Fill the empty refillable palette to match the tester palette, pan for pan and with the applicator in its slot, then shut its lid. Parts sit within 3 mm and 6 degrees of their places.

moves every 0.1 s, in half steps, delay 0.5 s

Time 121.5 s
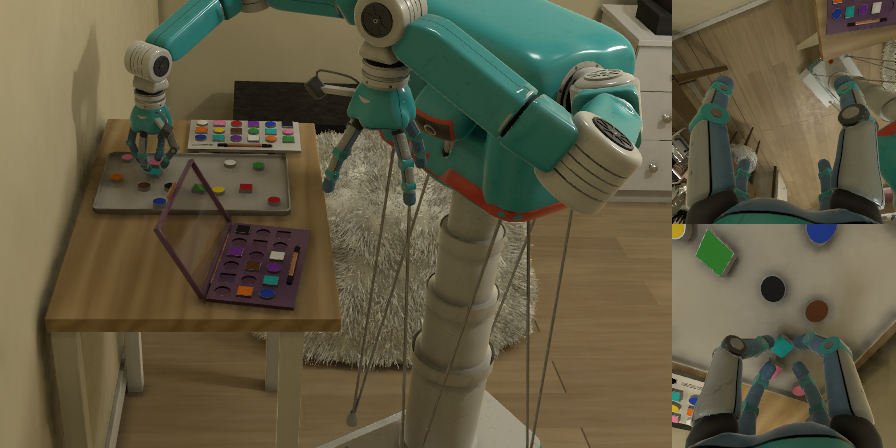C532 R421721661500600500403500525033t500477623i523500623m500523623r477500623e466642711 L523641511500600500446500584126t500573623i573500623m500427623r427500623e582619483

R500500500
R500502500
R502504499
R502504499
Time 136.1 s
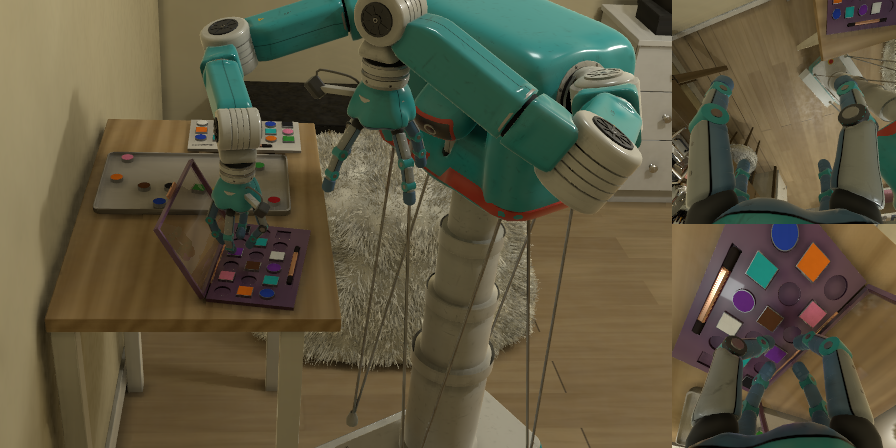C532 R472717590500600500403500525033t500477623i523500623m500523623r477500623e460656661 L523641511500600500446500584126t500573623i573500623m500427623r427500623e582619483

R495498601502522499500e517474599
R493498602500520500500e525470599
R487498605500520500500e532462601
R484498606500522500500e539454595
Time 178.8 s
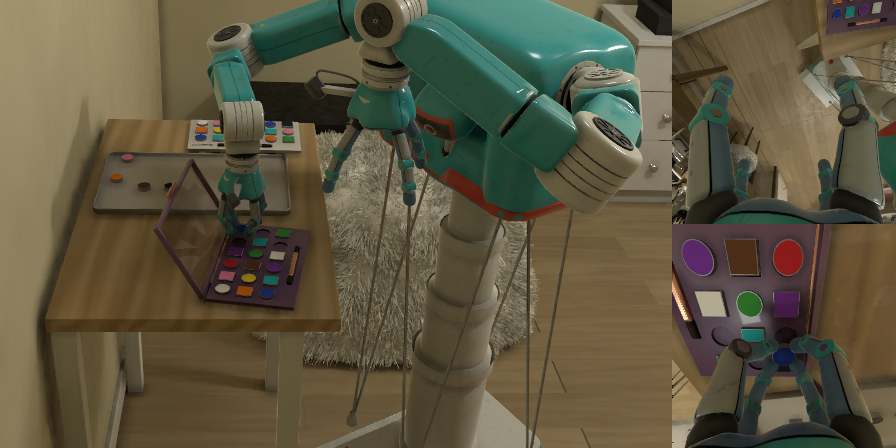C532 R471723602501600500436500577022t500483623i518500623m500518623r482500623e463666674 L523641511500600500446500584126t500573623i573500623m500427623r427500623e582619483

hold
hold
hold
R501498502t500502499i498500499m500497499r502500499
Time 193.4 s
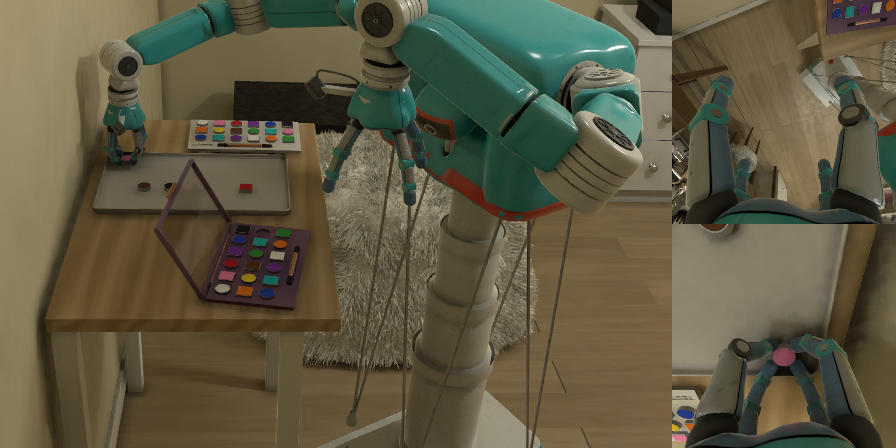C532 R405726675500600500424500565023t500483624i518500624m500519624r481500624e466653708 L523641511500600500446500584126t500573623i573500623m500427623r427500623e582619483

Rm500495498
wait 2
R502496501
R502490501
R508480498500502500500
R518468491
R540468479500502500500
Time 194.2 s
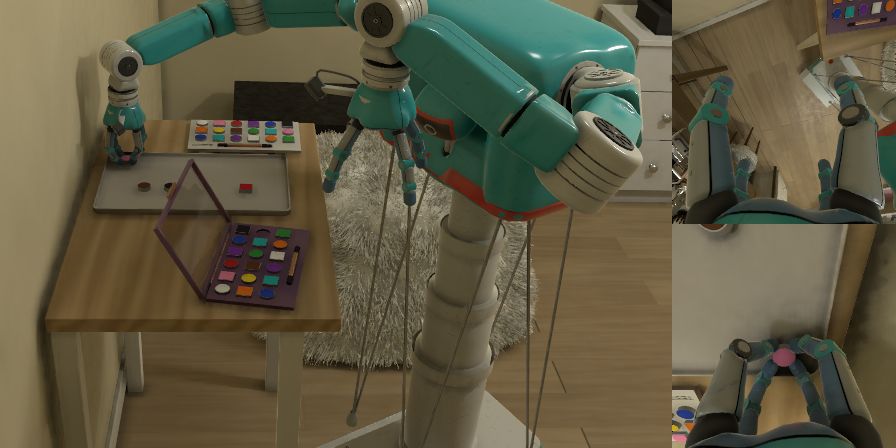C532 R405726675500600500424500565022t500483623i517500623m500518623r481500623e466653708 L523641511500600500446500584126t500573623i573500623m500427623r427500623e582619483

R565476464500504500500
R582484452500504500500
R590490444500504500500
R594494441499506498500e508488514
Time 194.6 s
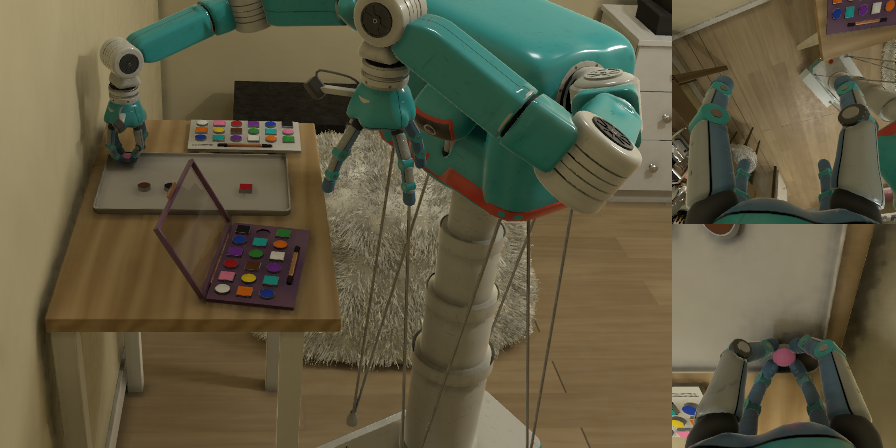C532 R406724674500600500424500565022t500483623i517500623m500519623r481500623e467652709 L523641511500600500446500584126t500573623i573500623m500427623r427500623e582619483

R592496443499506498500
R590496444499506498500
R589496446499506498500
R586496443500504500500
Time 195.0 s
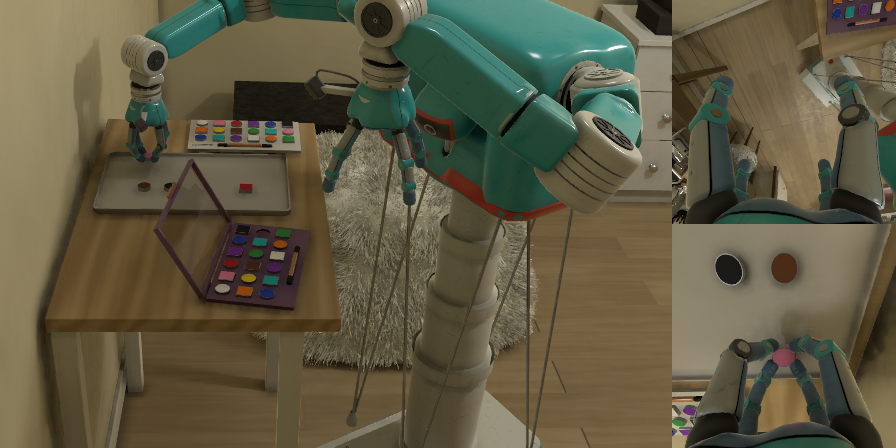C532 R423720665499600500426499567022t500483623i517500623m500519623r481500623e470647716 L523641511500600500446500584126t500573623i573500623m500427623r427500623e582619483

R584496435500504500500
R582496430500506500500
R579496426499506498500
R578496421499506498500e477538438
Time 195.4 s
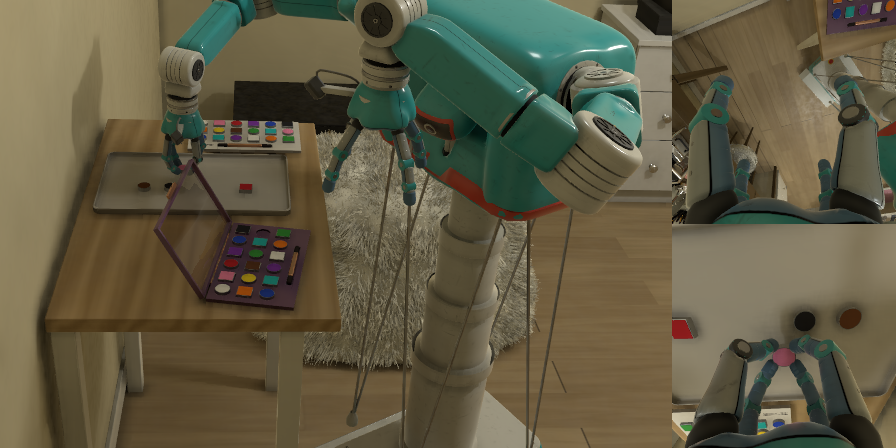C532 R443720653500600500429500571022t500483623i517500623m500519623r481500623e471647717 L523641511500600500446500584126t500573623i573500623m500427623r427500623e582619483

R575496417500506500500
R570496414500504500500
R564498410500504500500
R552504417498504501500
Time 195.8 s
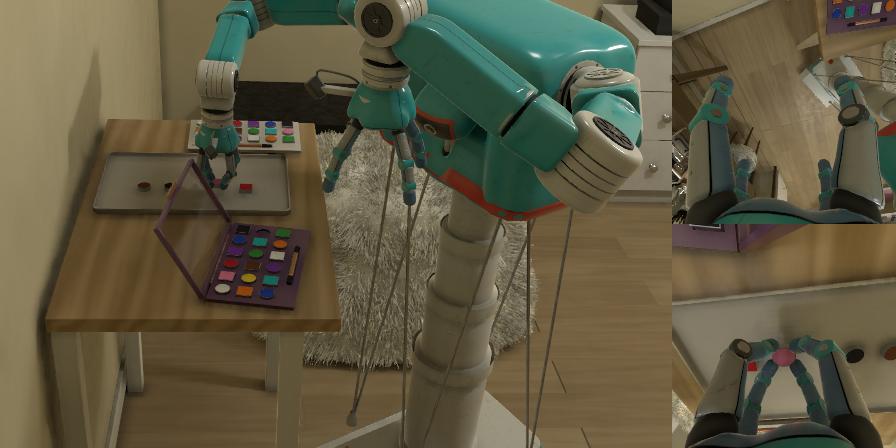C532 R461720638500600500432500573022t500483623i517500623m500519623r481500623e468654709 L523641511500600500446500584126t500573623i573500623m500427623r427500623e582619483

R538512434498504501500
R521516457500504500500
R509516479
R502512493
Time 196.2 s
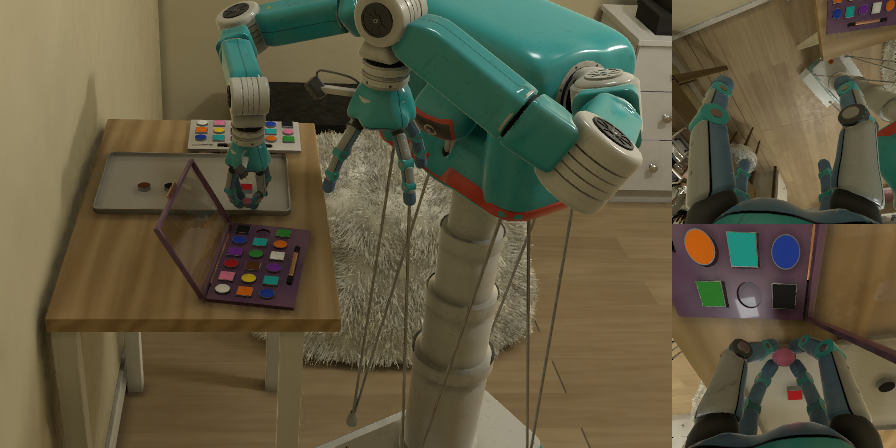C532 R476720620500600500434500576022t500483623i517500623m500519623r481500623e464663691 L523641511500600500446500584126t500573623i573500623m500427623r427500623e582619483

R501508502
hold
R501498502
hold
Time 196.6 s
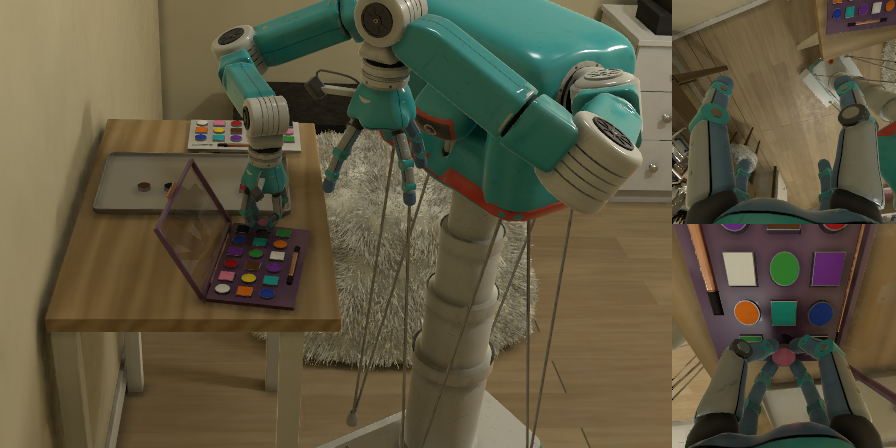C532 R481723610500600500436500577022t500483623i517500623m500519623r481500623e464669680 L523641511500600500446500584126t500573623i573500623m500427623r427500623e582619483

hold
R501498502t500502499i498500499m500498499r502500499
Rt500499500i499500500m500499500r501500500
R500496500t500498500i502500500m500501500r498500500
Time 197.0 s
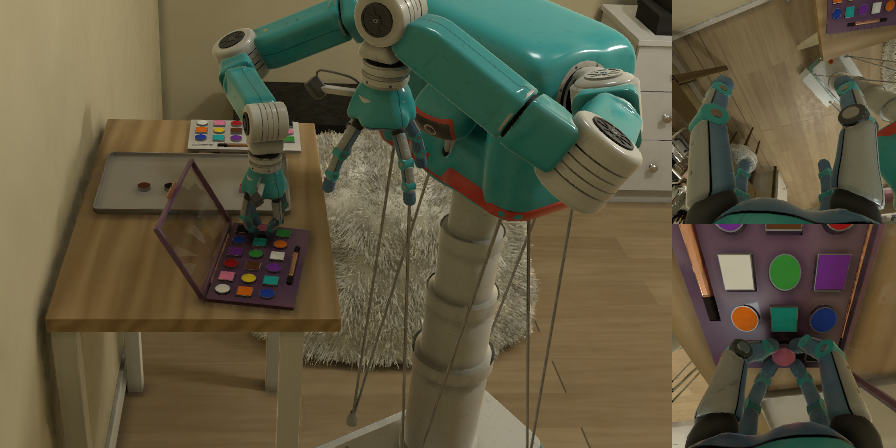C532 R481725610500600500436500577022t500483623i517500623m500519623r481500623e465670680 L523641511500600500446500584126t500573623i573500623m500427623r427500623e582619483

R502492499t500497500i503500500m500503500r497500500
R500492494t500496500i504500500m500504500r496500500
R499494490t500496500i504500500m500504500
R501494487m500502500r498500500
R502494491
R501490496
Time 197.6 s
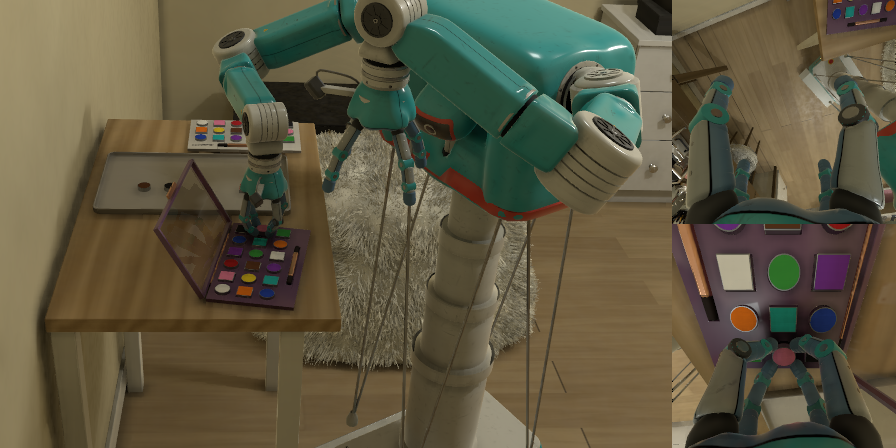C532 R481725610500600500436500577026t500481623i519500623m500520623r480500623e465670680 L523641511500600500446500584126t500573623i573500623m500427623r427500623e582619483

R500482500i501500500
R499470502
R495458505e488474503
R483440507
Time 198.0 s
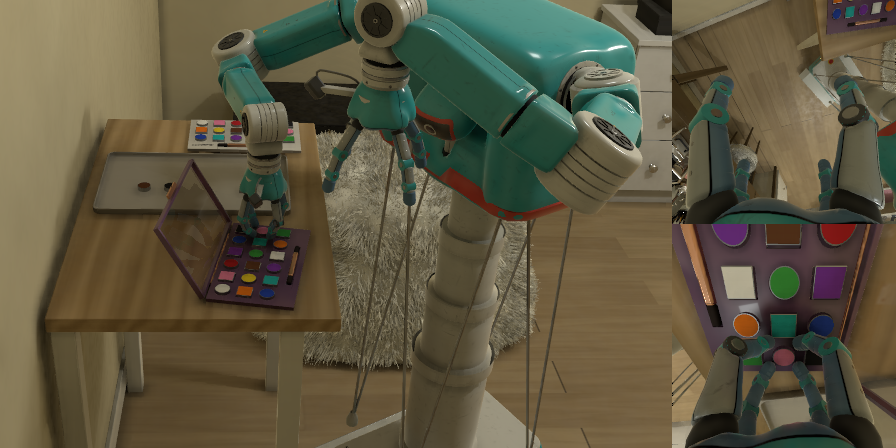C532 R481724608500600500436500577033t500477624i522500623m500523623r477500623e465670678 L523641511500600500446500584126t500573623i573500623m500427623r427500623e582619483

R469426507
R466432505
R474450503
R484470502
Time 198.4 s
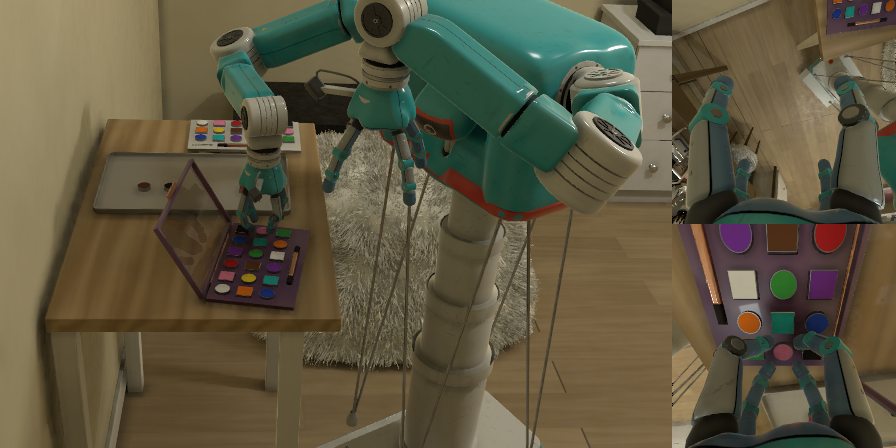C532 R480719608500600500436500577033t500477624i523500623m500523623r477500623e463667678 L523641511500600500446500584126t500573623i573500623m500427623r427500623e582619483

R492484500
hold
hold
R502496501
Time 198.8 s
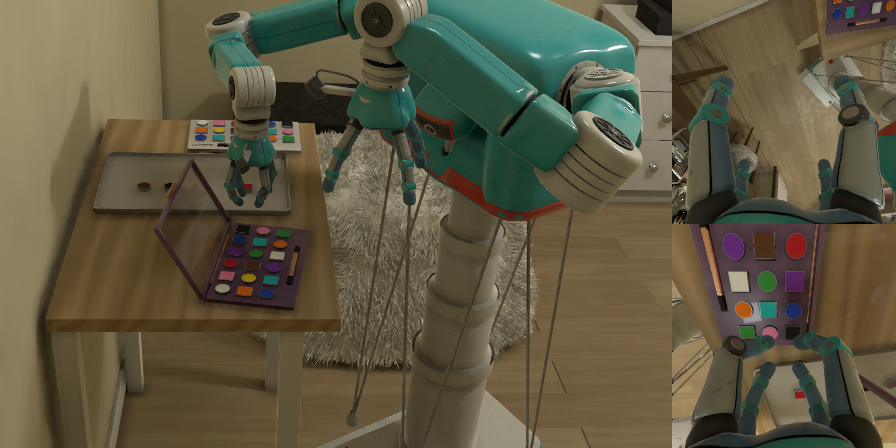C532 R474706608500600500436500577033t500477624i523500623m500523623r477500623e460659679 L523641511500600500446500584126t500573623i573500623m500427623r427500623e582619483

hold
Rt500497500i503500500m500504500r497500500
R500490500500496500500t500488500i512500500m500512500r488500500
R499484496500490500500t500480500i520500500m500520500r480500500
R493474491500480500500t500475500i526500500m500525500r474500500
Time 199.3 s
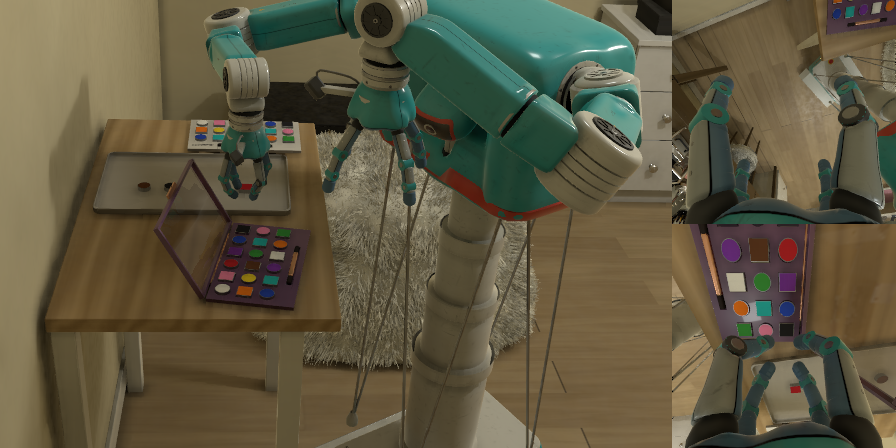C532 R473704609500600500436500577033t500477624i523500623m500523623r477500623e460658679 L523641511500600500446500584126t500573623i573500623m500427623r427500623e582619483

R492466488500470500500t500474499i528500499m500528499r472500499
R489462484500466500500t500480499i523500499m500523499r477500499
R489464482500464500500t500487499m500515499
R488470480500464500500
R486474481500464500500t500497500i503500500
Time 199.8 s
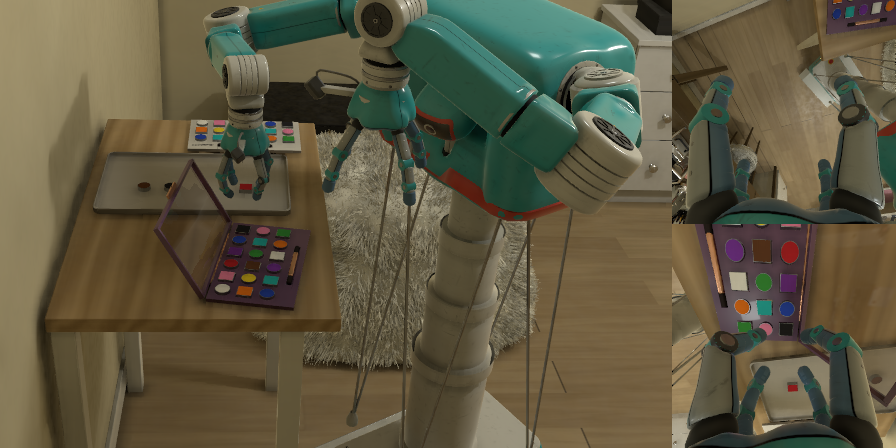C532 R472702608500600500430500572069t500458624i540500624m500540624r460500624e459656678 L523641511500600500446500584126t500573623i573500623m500427623r427500623e582619483

R485478481500462500500t500499500
R483482484498462501500
R481486484498464501500
R477488485500466500500
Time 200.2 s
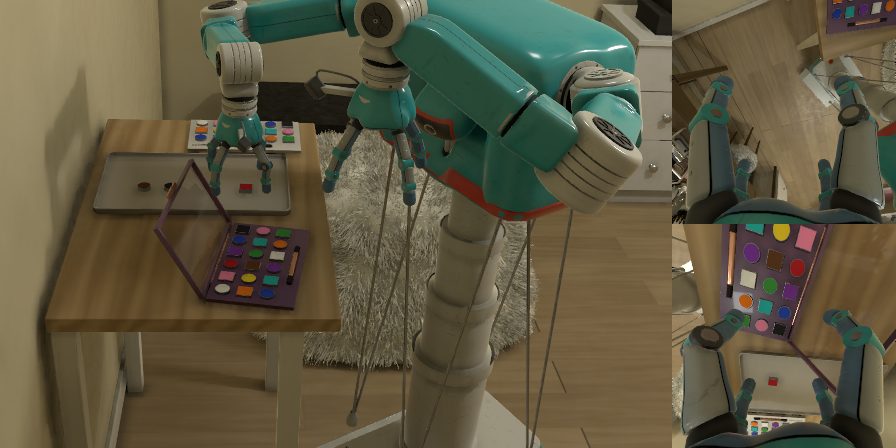C532 R469695604500600500414500551111t500438623i562500623m500562623r438500623e458652674 L523641511500600500446500584126t500573623i573500623m500427623r427500623e582619483

R470492490501472502500
R463496494501480502500
R461502500500490500500
R464508504
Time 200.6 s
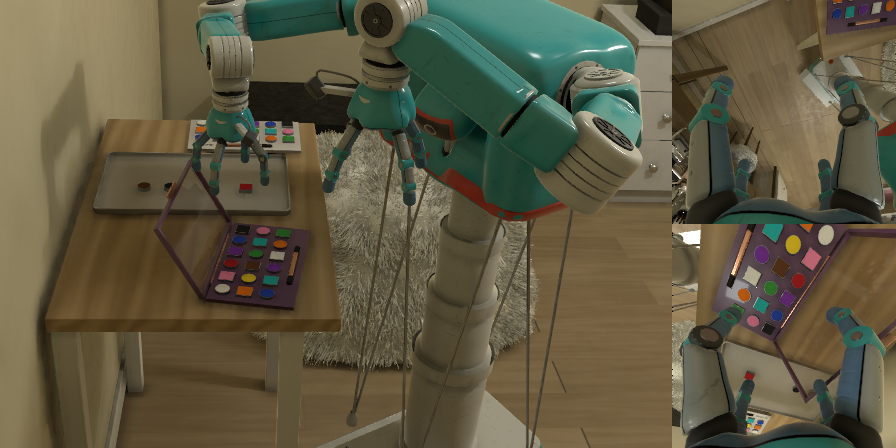C532 R465692600500600500403500525113t500436623i564500623m500563623r437500623e457649671 L523641511500600500446500584126t500573623i573500623m500427623r427500623e582619483

R476520504
R492526502
R510522499
R526510497
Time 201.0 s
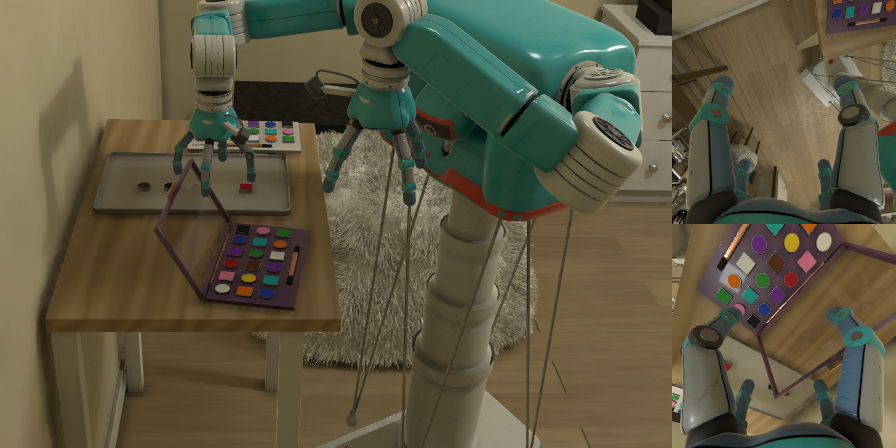C532 R458692598500600500401500510113t500436623i564500623m500563623r437500623e457648670 L523641511500600500446500584126t500573623i573500623m500427623r427500623e582619483

R545490496
R561472494499500498500e498490492
R568464492498500492500
R570466491499500488500
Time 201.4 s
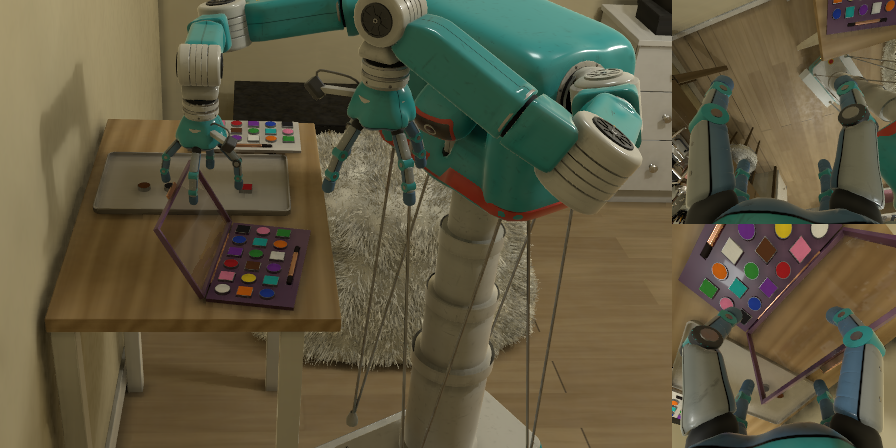C532 R455697598500600500401500510113t500436623i564500623m500563623r437500623e458650670 L523641511500600500446500584126t500573623i573500623m500427623r427500623e582619483

R575472492498500486500
R576480491498500486500
R579488493498500486500
R577496493498500486500
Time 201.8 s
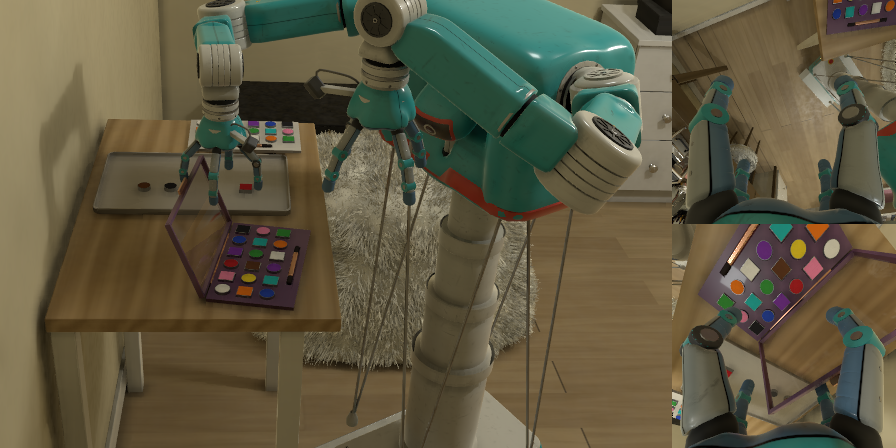C532 R467693597502600500401502510114t500436623i564500623m500564623r437500623e458649668 L523641511500600500446500584126t500573623i573500623m500427623r427500623e582619483

R575508492498500486500
R575520492498500486500
R571532493499500488500
R565540495500500492500
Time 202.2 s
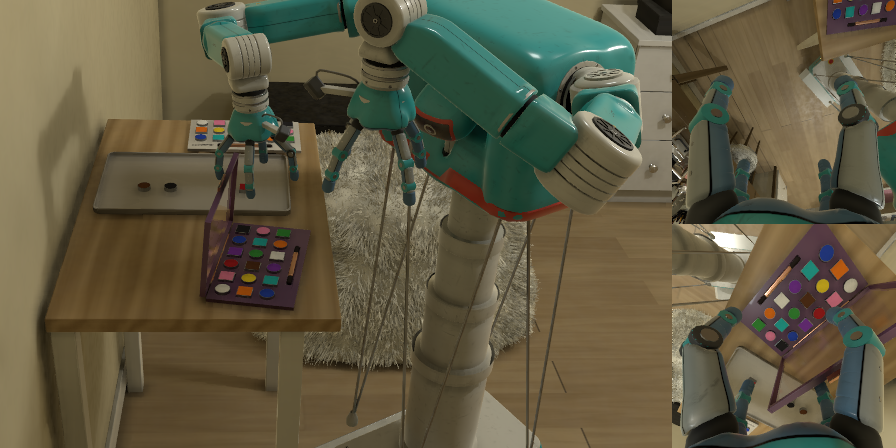C532 R481689595511599499401511510114t500436623i564500623m500564623r437500623e458650666 L523641511500600500446500584126t500573623i573500623m500427623r427500623e582619483

R557548495
R550552494499500498500
R545562496
R538568496
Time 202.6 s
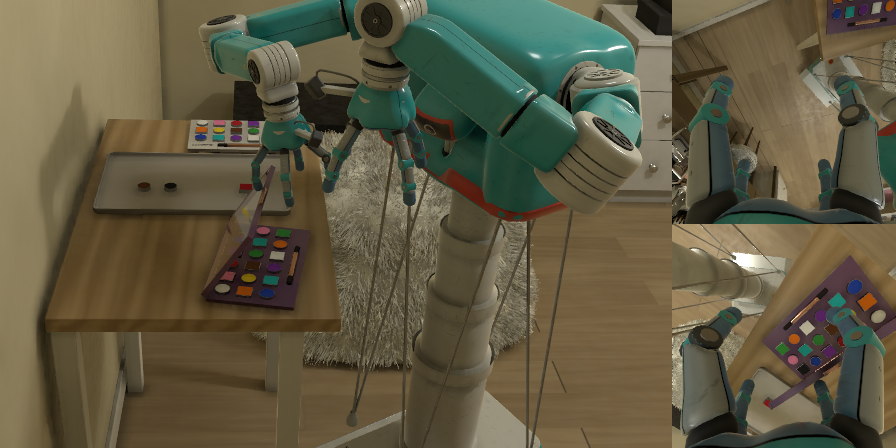C532 R499694594522598498403522510114t500436623i564500623m500564623r437500623e460657660 L523641511500600500446500584126t500573623i573500623m500427623r427500623e582619483

R526560497
R516550498
R510534499
R508520500
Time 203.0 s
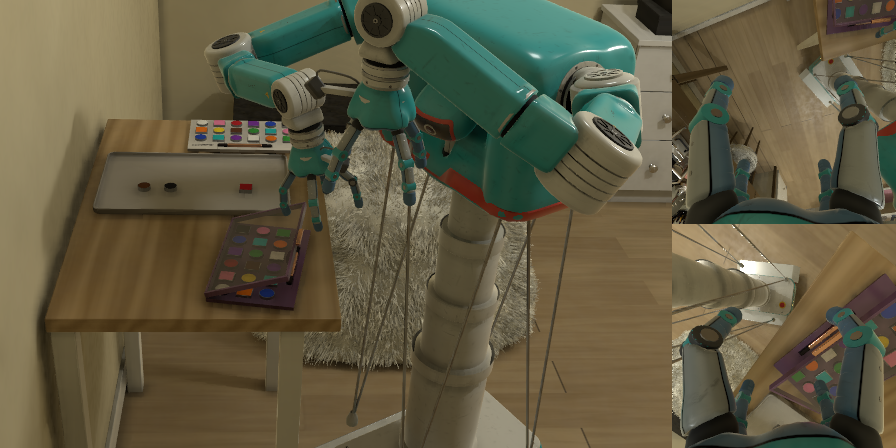C532 R510706593524597498403524510114t500436623i564500623m500564623r437500623e464666657 L523641511500600500446500584126t500573623i573500623m500427623r427500623e582619483

R505510503
R502502501
R502492501
R502482501
